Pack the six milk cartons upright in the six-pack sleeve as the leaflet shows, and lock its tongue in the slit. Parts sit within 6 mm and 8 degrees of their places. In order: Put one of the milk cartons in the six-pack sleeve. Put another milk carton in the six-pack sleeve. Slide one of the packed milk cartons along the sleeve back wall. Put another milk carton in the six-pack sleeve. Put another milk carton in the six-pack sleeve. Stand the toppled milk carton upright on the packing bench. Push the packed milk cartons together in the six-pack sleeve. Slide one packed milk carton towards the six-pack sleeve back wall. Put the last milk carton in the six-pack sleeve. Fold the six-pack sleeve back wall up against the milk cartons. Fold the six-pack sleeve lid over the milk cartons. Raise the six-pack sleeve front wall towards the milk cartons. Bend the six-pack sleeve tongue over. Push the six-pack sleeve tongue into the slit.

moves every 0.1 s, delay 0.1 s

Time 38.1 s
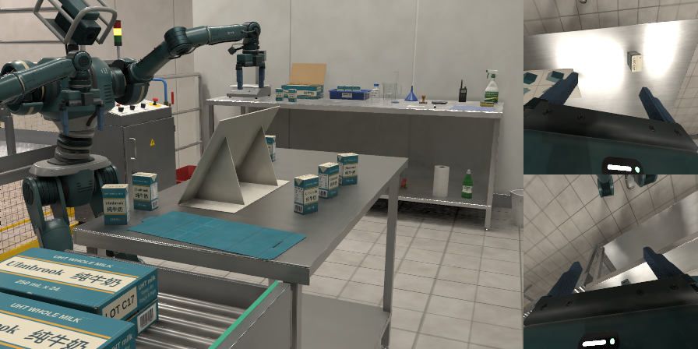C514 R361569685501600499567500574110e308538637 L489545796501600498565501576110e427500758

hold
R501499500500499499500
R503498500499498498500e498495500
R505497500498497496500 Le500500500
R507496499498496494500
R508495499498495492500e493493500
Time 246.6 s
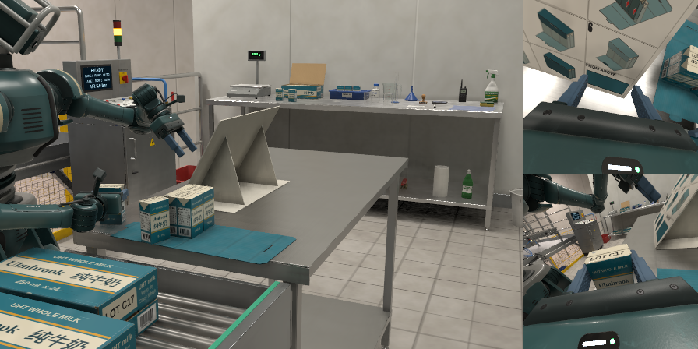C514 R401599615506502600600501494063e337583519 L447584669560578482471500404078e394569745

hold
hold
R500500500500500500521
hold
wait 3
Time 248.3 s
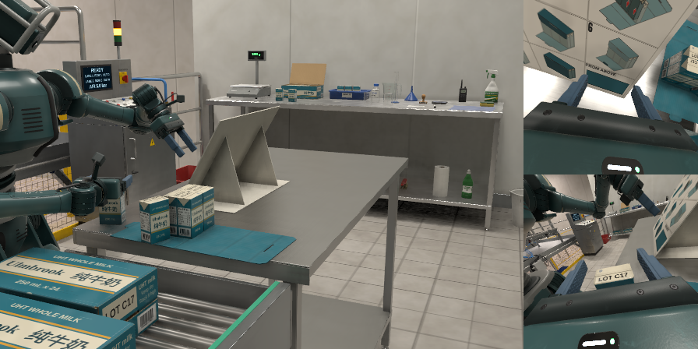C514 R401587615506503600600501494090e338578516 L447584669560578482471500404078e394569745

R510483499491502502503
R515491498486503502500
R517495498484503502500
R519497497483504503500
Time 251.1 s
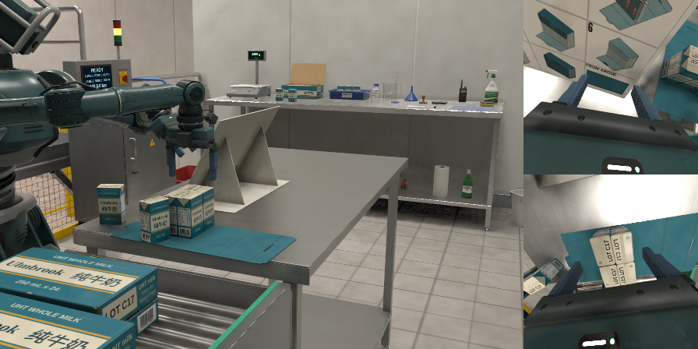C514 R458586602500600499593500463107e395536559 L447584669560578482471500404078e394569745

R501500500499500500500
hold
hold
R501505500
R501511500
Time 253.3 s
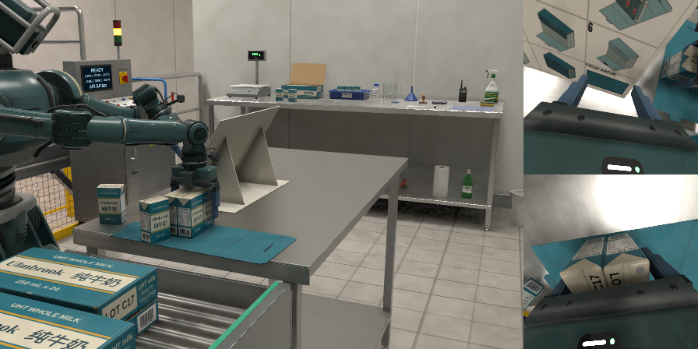C514 R458611602499600498592500462100e396548560 L447584669560578482471500404078e394569745

hold
R500500500500500500496
hold
R500500500500500500496
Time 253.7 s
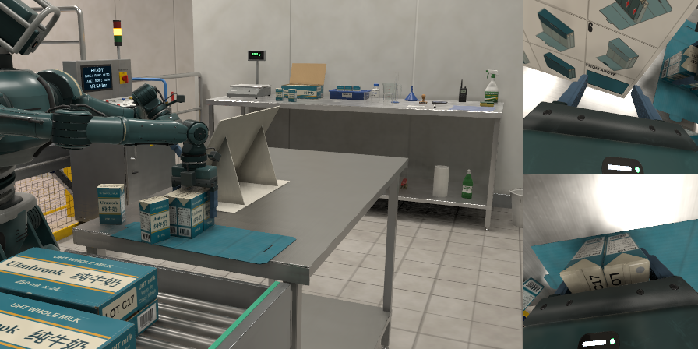C514 R458611602499600498592500462092e396548560 L447584669560578482471500404078e394569745

hold
R500500500500500500496
hold
R500500500500500500496
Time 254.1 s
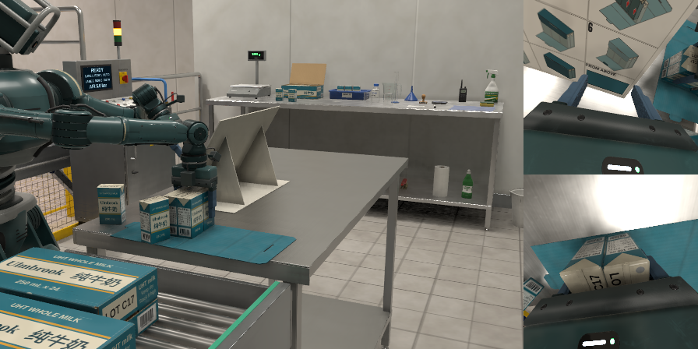C514 R458611602499600498592500462084e396548560 L447584669560578482471500404078e394569745

hold
R500500500500500500496
hold
R500500500500500500496
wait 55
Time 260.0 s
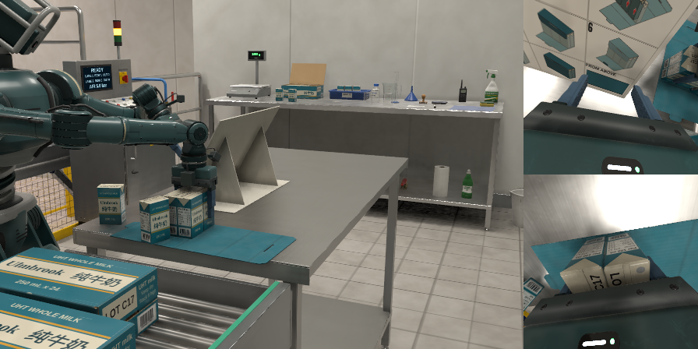C514 R458611602499600498592500462080e396548560 L447584669560578482471500404078e394569745

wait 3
R501499500
R501498500
R501497501
R500496501500501500500
R500496501500502500500
R499496501500502499500
R499497501500502499500
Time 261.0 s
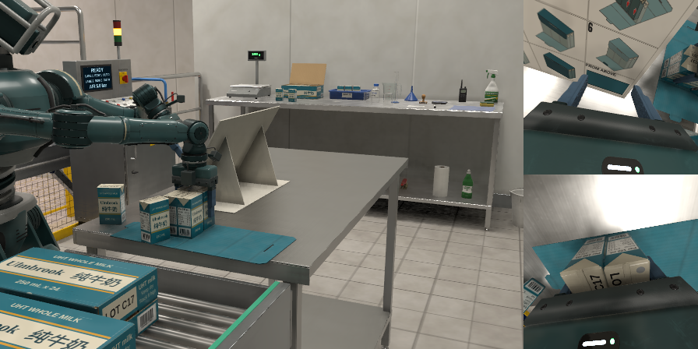C514 R459611602499600498592500460080e396548560 L447584669560578482471500404078e394569745

R499498501500502500500
R500498501501502500500
R499498502501503500500
R499499501
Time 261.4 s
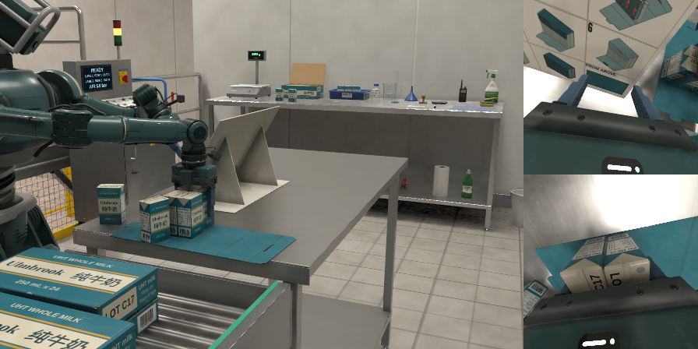C514 R458611603500600499591500458080e396548560 L447584669560578482471500404078e394569745

R499500501500501500500
R500501500500501500505
R500501500
hold
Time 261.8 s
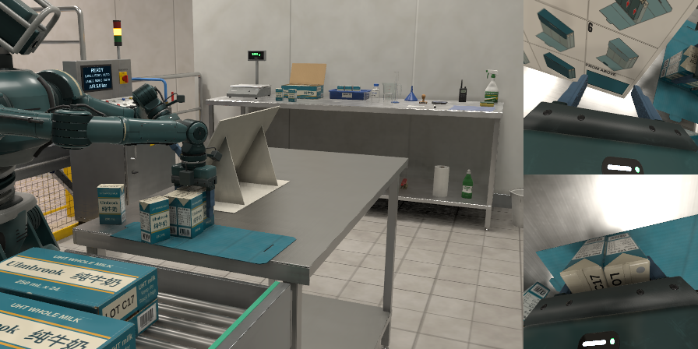C514 R458611603500600499590500456080e396548560 L447584669560578482471500404078e394569745

hold
hold
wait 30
R500500500500500500530
hold
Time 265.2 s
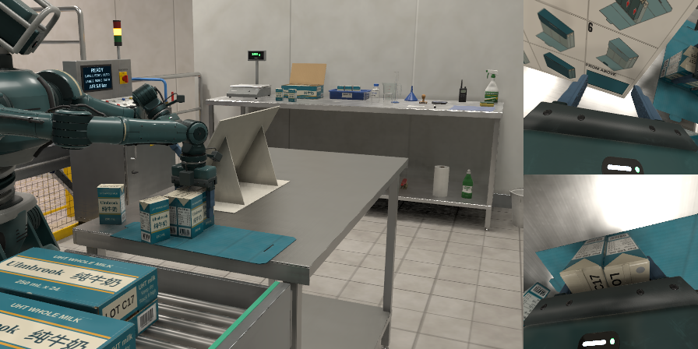C514 R458611603499600499590500456080e396548560 L447584669560578482471500404078e394569745

hold
hold
hold
hold
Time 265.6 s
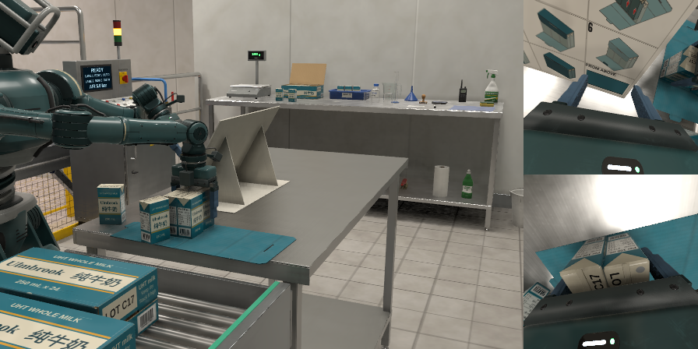C514 R458611603499600499590500455110e396548560 L447584669560578482471500404078e394569745

hold
hold
R499500496500499500500
R497499492500498500500
R495499486500498500500
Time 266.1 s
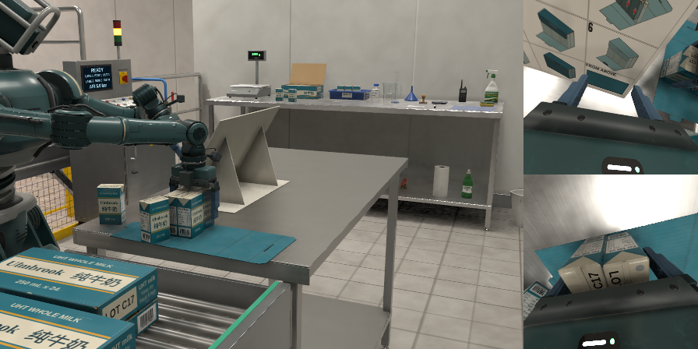C514 R458611602499600499590500456110e396548559 L447584669560578482471500404078e394569745

R494499483500498500500
R493500481500498500500
R493500481500498500500
R493500481500498500500e492495484
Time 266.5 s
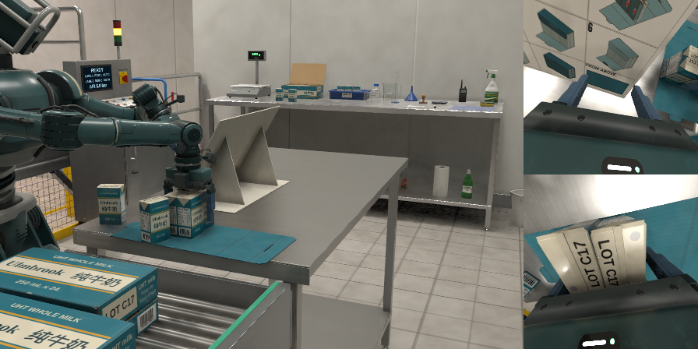C514 R455611594500600499591500459110e393548551 L447584669560578482471500404078e394569745

R493500482500498500500 Le500499500
R494501486
R495502490
R498499495500499500500
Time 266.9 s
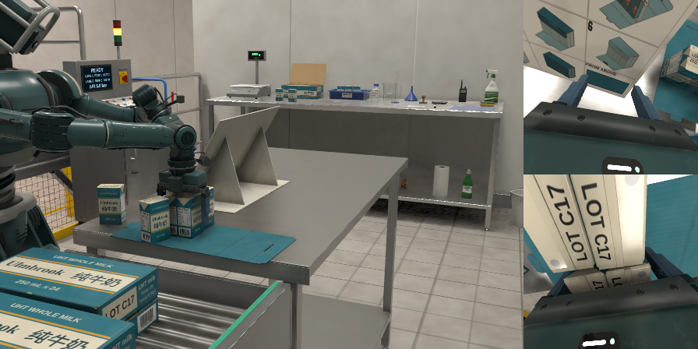C514 R453611588500600499592500461110e390548546 L447584669560578482471500404078e394569745

R499500498
hold
hold
R500500500500500500496
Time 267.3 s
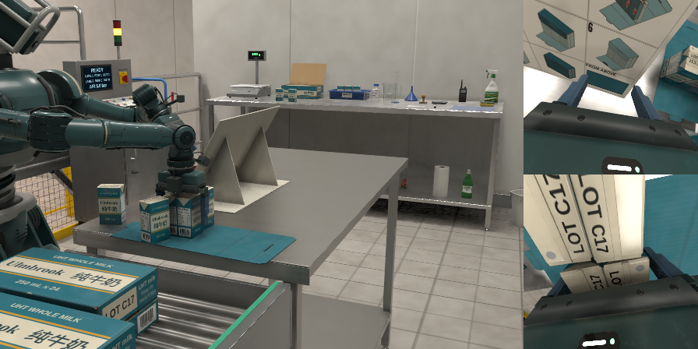C514 R452611587500600499592500462110e389548545 L447584669560578482471500404078e394569745

hold
R500500500500500500496
hold
R500500500500501500496
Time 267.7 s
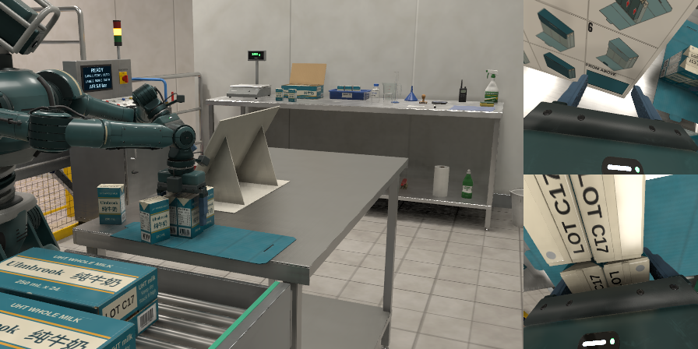C514 R452611587500600499592500462102e390548545 L447584669560578482471500404078e394569745

hold
R500500500500500500496
hold
R500500500500500500496
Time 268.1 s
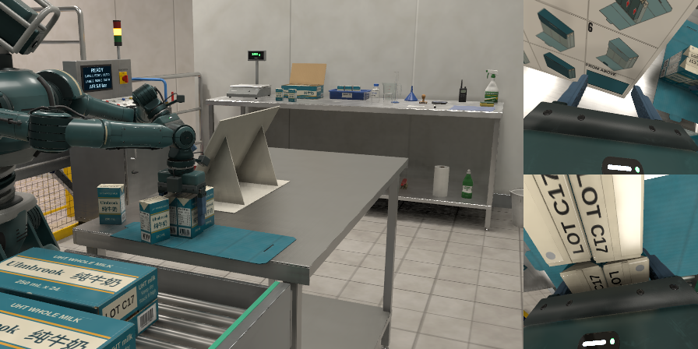C514 R452611587500600499592500461094e390548545 L447584669560578482471500404078e394569745

hold
R500500500500500500496
hold
R500500500500500500496
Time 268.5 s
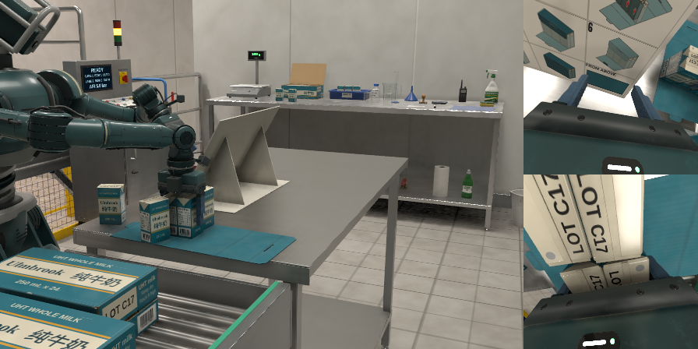C514 R452611587500600499592500461086e390548545 L447584669560578482471500404078e394569745

hold
R500500500500500500496
hold
R500500500500500500496
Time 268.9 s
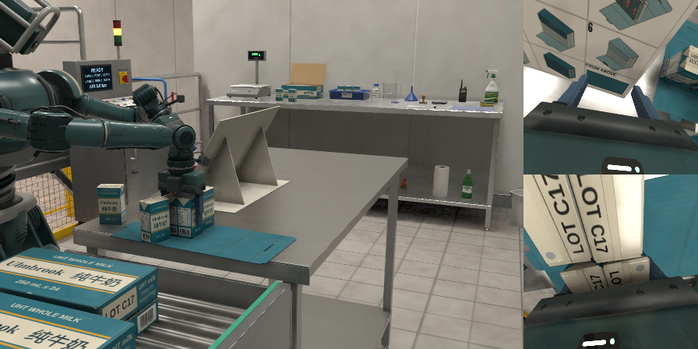C514 R452611587500600499592500461080e390548545 L447584669560578482471500404078e394569745

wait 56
R500499500
R500498500
R500497500
R500496500
R499496501500501500500
R499496502
R499497502500502500500
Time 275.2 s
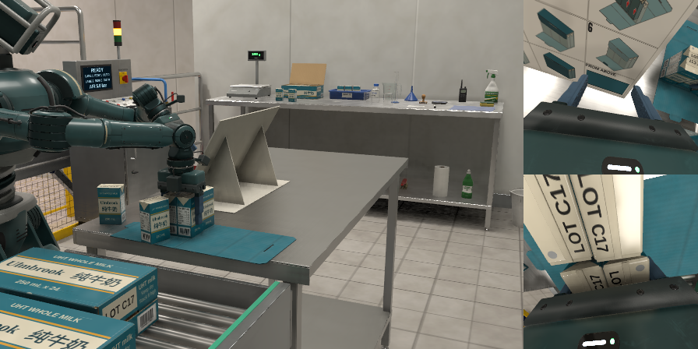C514 R452611587500600499592500461080e389547545 L447584669560578482471500404078e394569745

R499498502
R498499502500502500500
R498499502499502500500
R498498502499502500500
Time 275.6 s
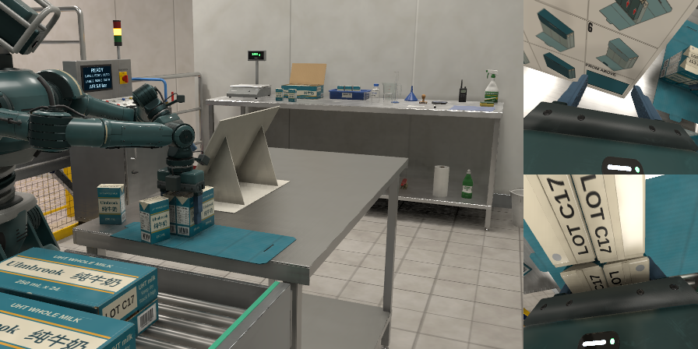C514 R452611588500600498591500458080e390547545 L447584669560578482471500404078e394569745

R498498502500502500500
R499499501
R499501501
R500501501
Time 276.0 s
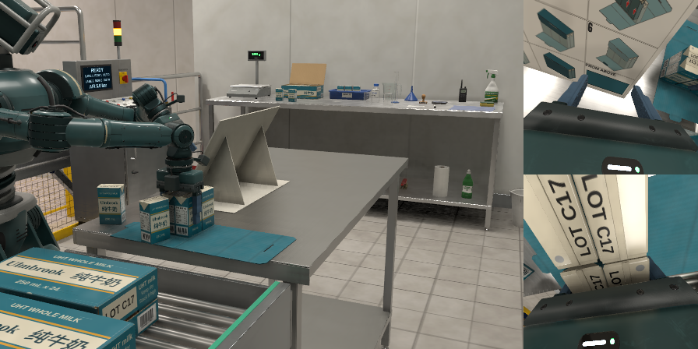C514 R451611588500600498590500456080e389547545 L447584669560578482471500404078e394569745

R500501501
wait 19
R500500501500500500530
hold
hold
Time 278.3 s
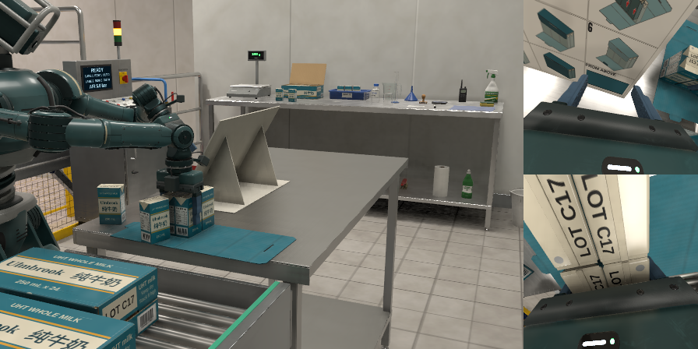C514 R451611588500600499590500456088e389547545 L447584669560578482471500404078e394569745

hold
hold
hold
hold
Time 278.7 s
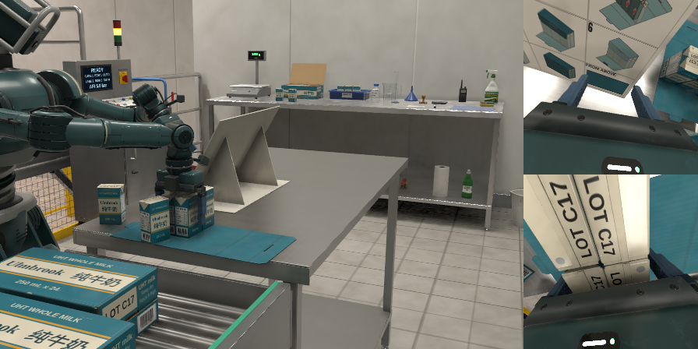C514 R451611588500600498590500456110e390547545 L447584669560578482471500404078e394569745

hold
R498500497
R496500493500501500500
R494500487500502500500e494496490
R492500484500503500500
R490500482500504500500
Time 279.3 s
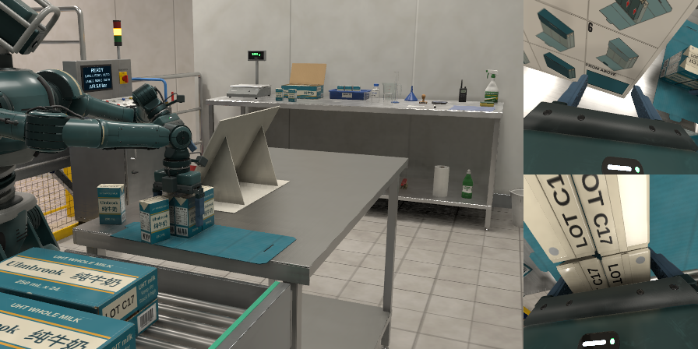C514 R449611585500600498589500454110e387546541 L447584669560578482471500404078e393568745

R490501483500504500500
R490500486500505501500
R489499490500506501500
R488499492500508500500
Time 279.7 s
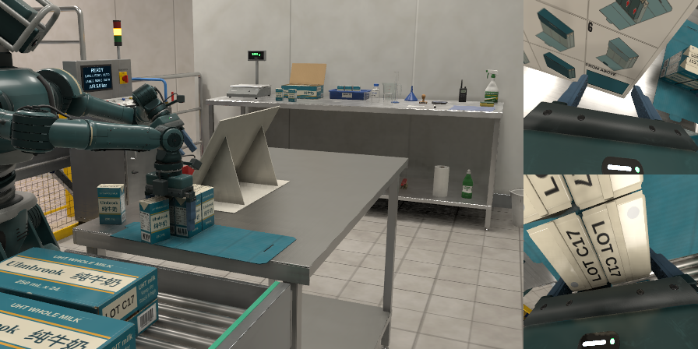C514 R446611579499600498586500449110e384546536 L447584669560578482471500404078e393568745

R488500494500508500496
R487500495500507500500
R486500496500507500496
R488500497500505500500
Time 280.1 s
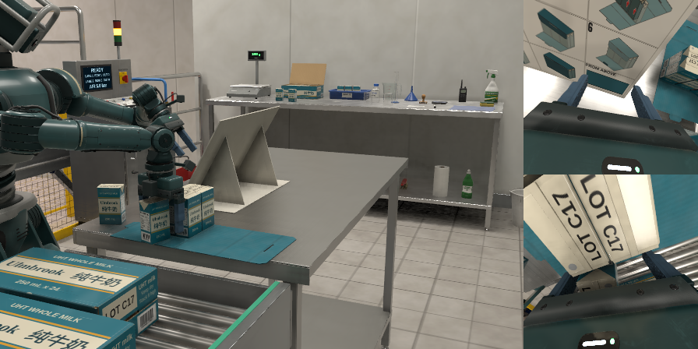C514 R440611575499600498579500439102e379546530 L447584669560578482471500404078e393568745

R491500498500503500496
R495500500500502500500
R498500500500501501496
hold
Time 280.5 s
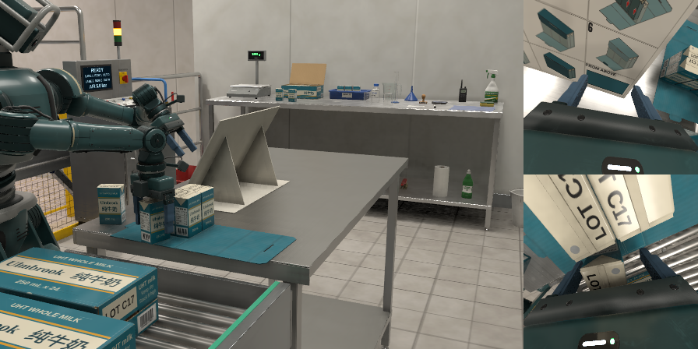C514 R437611575499600498576499436098e377546529 L447584669560578482471500404078e393568745

R500500500500500500496
hold
R500500500500500500495
hold
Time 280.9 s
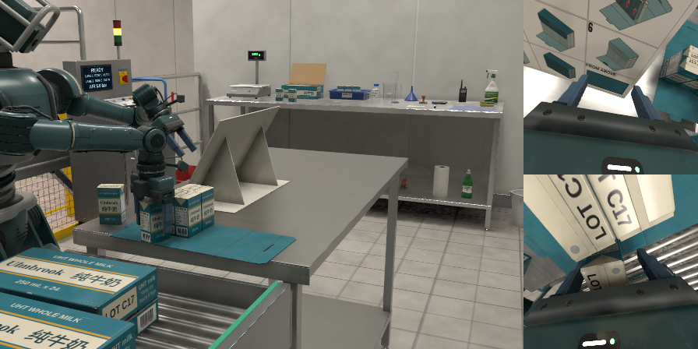C514 R436611575499600498576500435086e377546529 L447584669560578482471500404078e393568745

R500500500500500500496
R500500500
R500500500500500500496
hold
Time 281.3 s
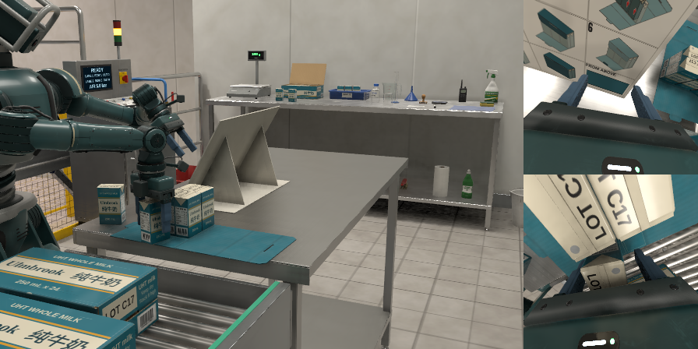C514 R436611575499600498576500435081e377546529 L447584669560578482471500404078e393568745

R500500500500500500496
hold
R500500500500500500496
hold
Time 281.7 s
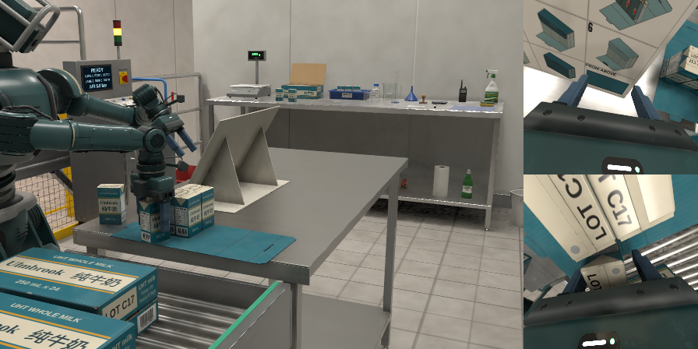C514 R436611575499600498576500435069e377546529 L447584669560578482471500404078e393568745

R500500500500500500496
hold
R500500500500500500496
hold
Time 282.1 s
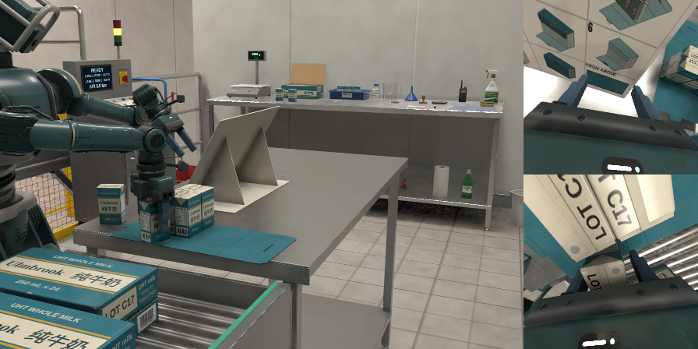C514 R437611575499600498576500435065e377546529 L447584669560578482471500404078e393568745

R500500500500500500496
hold
R500500500500500500496
hold
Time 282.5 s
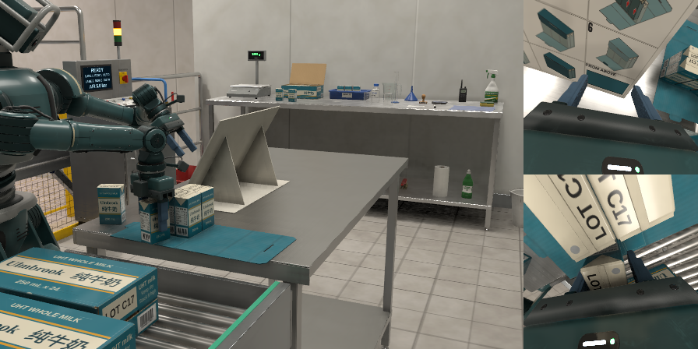C514 R437611575499600498576500435053e377546529 L447584669560578482471500404078e393568745

R500500500500500500496
hold
R500500500500500500496
hold
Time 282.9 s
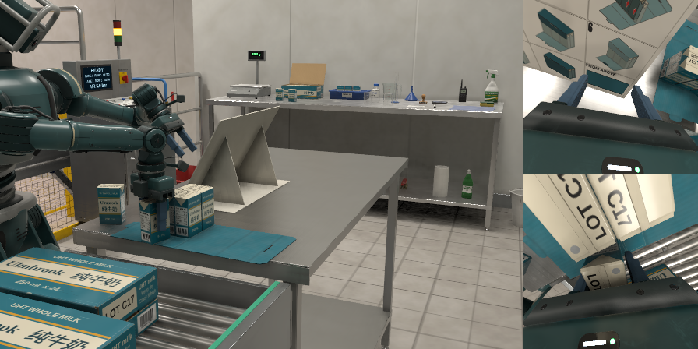C514 R437611575499600498576500435045e377546529 L447584669560578482471500404078e393568745

R500500500500500500496
hold
R500500500500500500496
hold
R500500500500500500496
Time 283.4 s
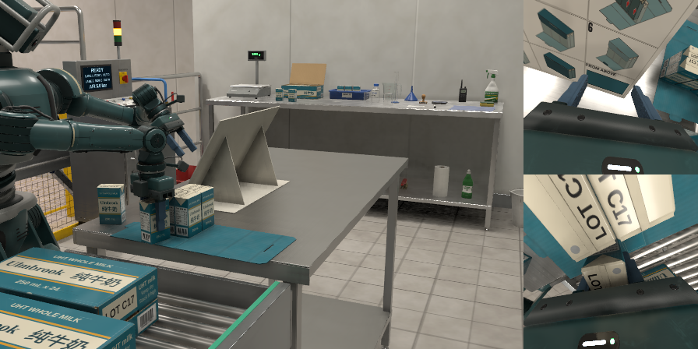C514 R436611575499600498576500435040e377546529 L447584669560578482471500404078e393568745

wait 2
R500498500
R500496499500499500500
R502496498500498500500
R505497498500496500500
R507498498500495500500
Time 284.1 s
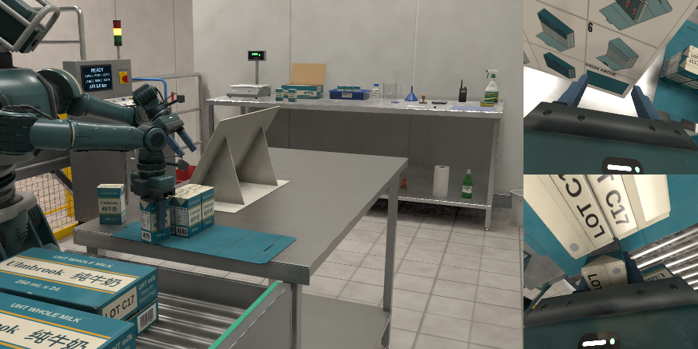C514 R437610574499600498578500438040e377545529 L447584669560578482471500404078e393568745

R508498497500495499500
R508498497500494499500
R508499497500494500500
R507499497500494500500
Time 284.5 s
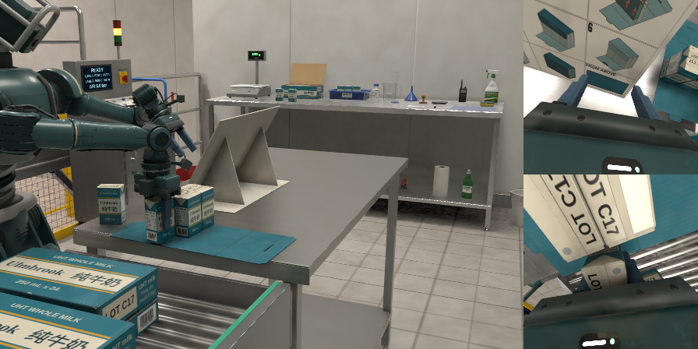C514 R441610573499600498583500445040e379546530 L447584669560578482471500404078e393568745

R508499497500494500500
R510499496500494499500
R512499496500494500500
R512499496500495500500
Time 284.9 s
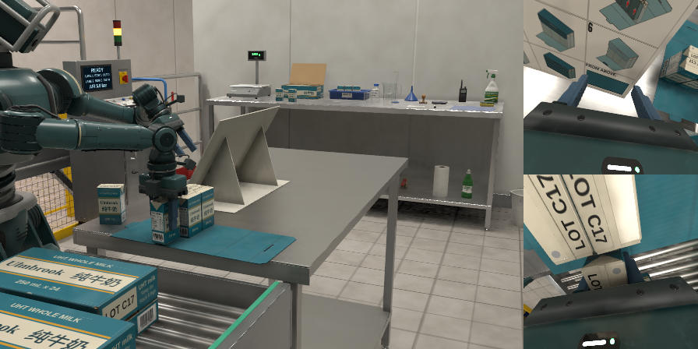C514 R445610571499600498588500452040e380546532 L447584669560578482471500404078e393568745

R511499498500496500500
R508499500
R505500503500499499500
R502500503
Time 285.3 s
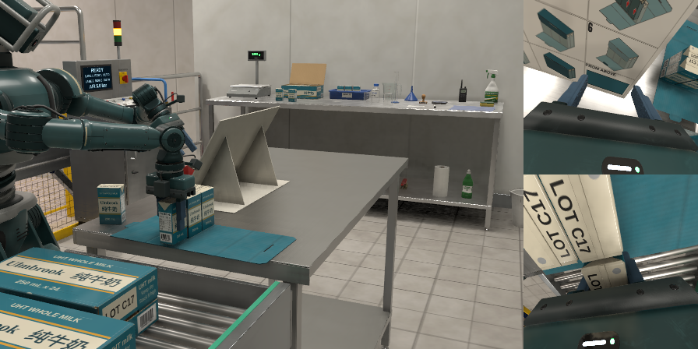C514 R448610571500600498590500456040e383546535 L447584669560578482471500404078e393568745

hold
R500499501500500500500
hold
hold
R500500500
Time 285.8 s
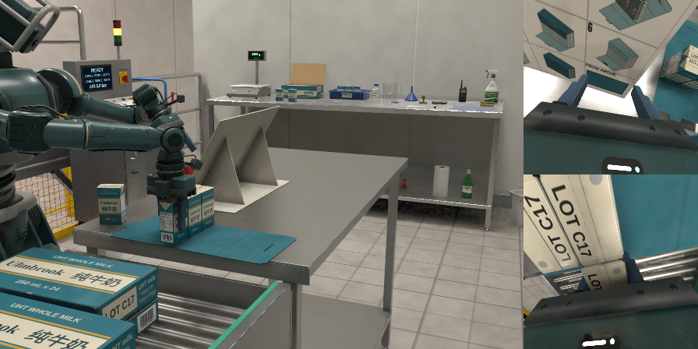C514 R449610572500600498590499456040e383546535 L447584669560578482471500404078e393568745

hold
R500502500
R500502500
R500502500
R500501500
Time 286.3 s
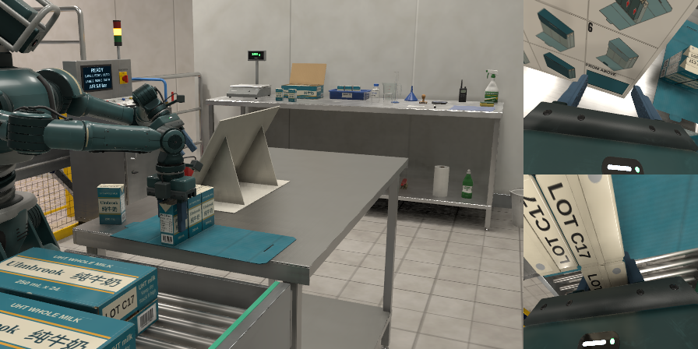C514 R449611572500600498590499456040e383547535 L447584669560578482471500404078e393568745

hold
hold
R500502499500500500516
hold
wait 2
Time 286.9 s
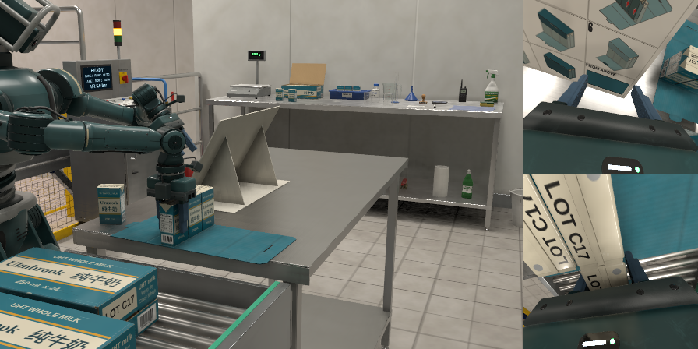C514 R449612571500600498590499456056e383547535 L447584669560578482471500404078e393568745

hold
hold
R500494500
R500487500
R500480501500500500505
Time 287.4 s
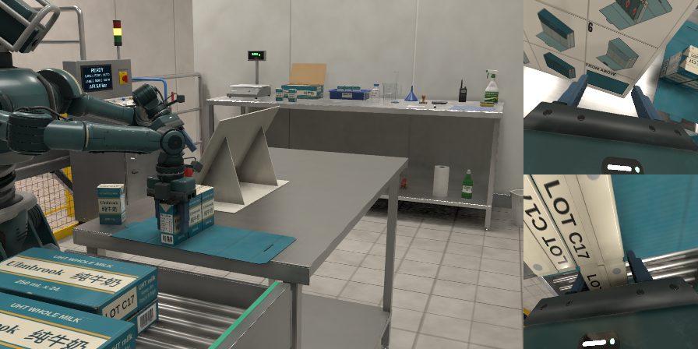C514 R448611571500600498590499456056e383547535 L447584669560578482471500404078e393568745

R499476501500500500504
R500470500
R500465500
R498462502500501500500
